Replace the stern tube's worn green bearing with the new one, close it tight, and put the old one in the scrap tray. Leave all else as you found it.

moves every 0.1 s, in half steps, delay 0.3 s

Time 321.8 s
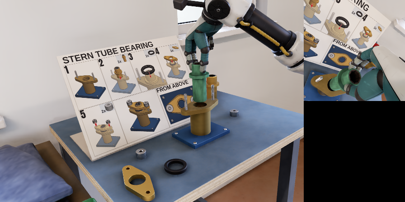C520 R528543431500600500468500595029t516524624i524568626m507569625r490543556l478542551e599541392

R516494555502532500500
R533498549502530500500
R544498547500528500500
R546498547500524500500
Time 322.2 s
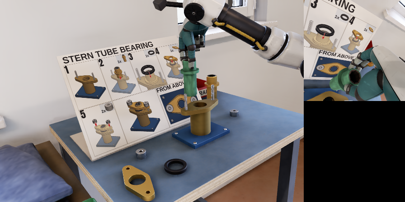C520 R524543444501600500489500599029t516524624i524568626m507569625r490543556l478542551e592536401

R543496549500522500500
R537492550502516500500
R532488555502512500500
R530484557500508500500
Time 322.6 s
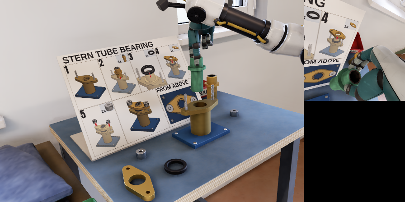C520 R531544455500600500510500600029t516524624i524568626m507569625r490543556l478542551e599530412

R528482557500506500500
R524480556500504500500
R522482558
R515484561500496500500
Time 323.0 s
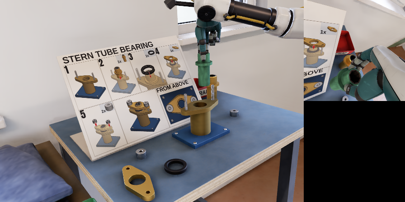C520 R539543467500600500519500598029t516524624i524568626m507569625r490543556l478542551e609520425

R509486560502488500500
R501488561502480500500
R493490560500472500500
R489490559500468500500
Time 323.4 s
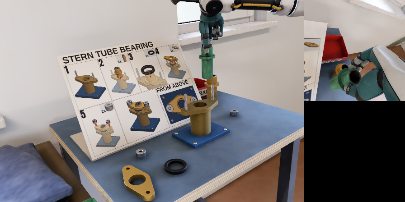C520 R543541480500600499520501598029t516524624i524568626m507569625r490543556l478542551e616505435

R487492559502466500500
R485494558502466500500
R485496558502466500500
R488502551502466502500
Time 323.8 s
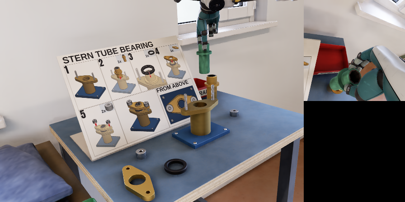C520 R542540493501600499502501600029t516524624i524568626m507569625r490543556l478542551e619493441

R490506543502466502500
R493510535502466500500
R493514531502466500500
R494516527502466500500
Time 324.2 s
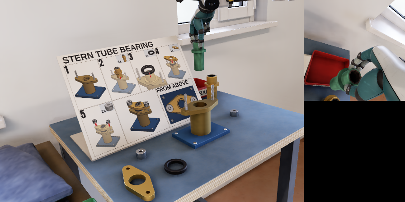C520 R540540506500600500478501598029t516524624i524568626m507569625r490543556l478542551e617494441

R494520525500468500500
R494528523500472500500
R495536518502476500500
R497540506502484500500
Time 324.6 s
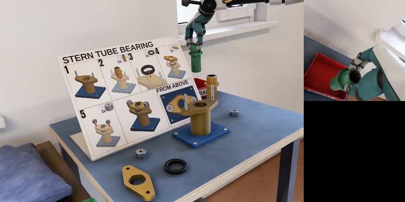C520 R538544513500600500455500589029t516524624i524568626m507569625r490543556l478542551e613497440

R500540500502492500500
R503540496
R503540496502498500500
R503540494500498500500
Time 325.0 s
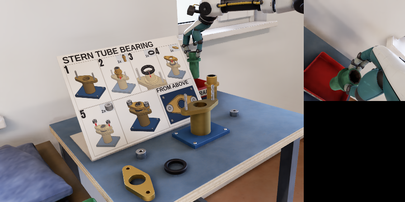C520 R537553518501600500440501580029t516524624i524568626m507569625r490543556l478542551e606502437

R501536494500498500500
R501522494
hold
hold
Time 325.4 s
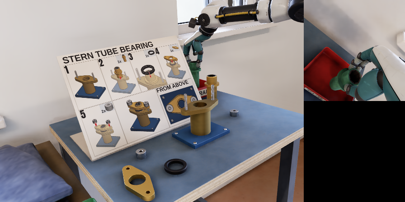C520 R537562518501600500439500579029t516524624i524568626m507569625r490543556l478542551e601506435

hold
hold
hold
R505490495
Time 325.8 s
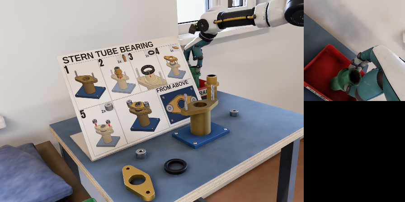C520 R537567518501600500438500578029t516524624i524568626m507569625r490543556l478542551e599508433

Rt504535487
R505490495
hold
hold
R501498496
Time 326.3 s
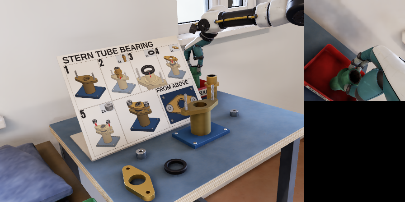C520 R537566518501600500438500579029t516524624i524568626m507569625r490543556l478542551e600508434

R500502498
R500504498
R502502498
R503502496
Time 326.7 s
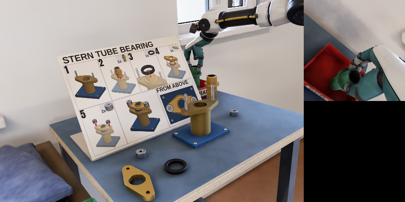C520 R538566518501600500438500579029t516524624i524568626m507569625r490543556l478542551e600508434

R501502496
R501500494
R501498494
R503498496
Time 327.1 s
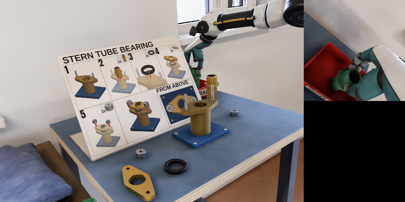C520 R537569518501600500438500579029t516524624i524568626m507569625r490543556l478542551e598508433

R503498496
hold
hold
Rt503527491i497484495m499487495
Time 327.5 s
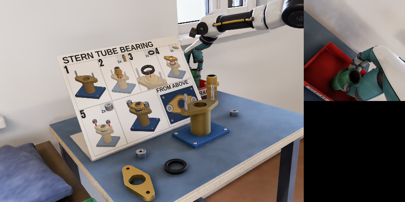C520 R537570518501600500438500579029t516524624i524568626m507568625r490543556l478542551e597509433

Rt501510498i499495499m500495499
Rt500499500i500501500m500501500
R503500496t500497500i500503500m500503500
Rt500496500i500505500m500505500
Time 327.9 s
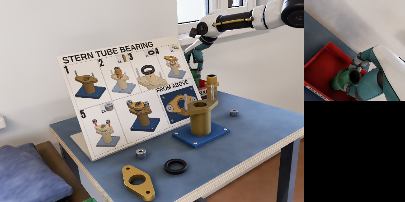C520 R537570518501600500438500579029t516524624i524568626m507568625r490543556l478542551e597508433

Rt499485499i500516499m500516499r500500503l500499504
Rt499488500m500512500r500499504l500499503
R501494494t499494500i499508500r500498507l501498506
Rr500499504l500500503
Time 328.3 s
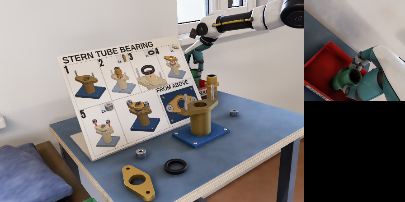C520 R537570518501600500438500579036t516520625i524571626m507572625r490543556l478542551e596509432

Ri500499500r499500503l500500503
Ri500499500r500500502
Rr500500502
Rr500500502l501500501
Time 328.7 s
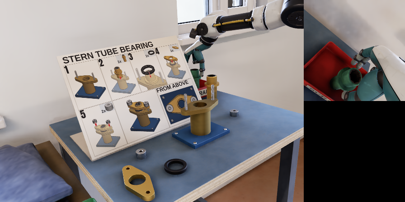C520 R537570518501600500438500579060t515509624i524585626m507584625r490541563l478540557e596509432

hold
R501496496r500499501
Rl500499501
hold
R501496494
hold
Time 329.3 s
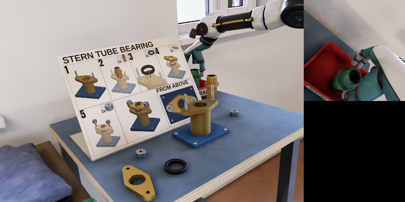C520 R537570518501600500438500579059t515510625i524584626m507584625r490540566l479540559e596509432

hold
R501480496
R501468496
R503460496
R503464492
R501462496
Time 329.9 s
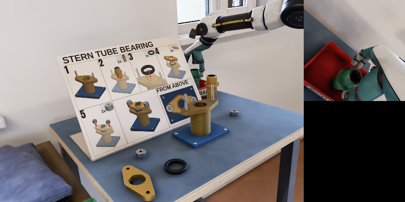C520 R537570518501600500438500579059t515510625i524584626m507584625r490540566l478539559e597509433

R503466494500502500500
R508466487500512502500
R516470474500522500500
R521480465500528500500
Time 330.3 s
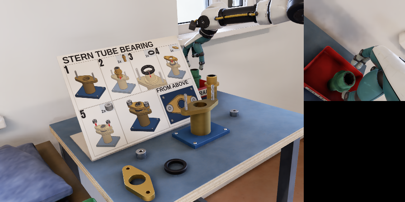C520 R537563518501600500438500579059t515510625i524584626m507584625r490540566l478539559e601506434

R520488461500532500500
R518494462500534500500
R517494464500534500500
R517496466498532500500
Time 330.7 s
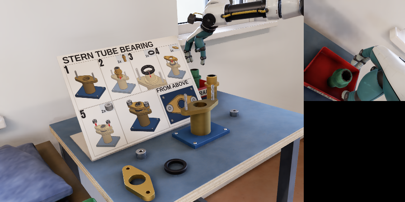C520 R539558515500600500447500585059t515510625i524584626m507584625r490540566l478539559e611504436

R519496464498532500500
R522500463500532500500
R523504457500532500500
R525506453500532500500
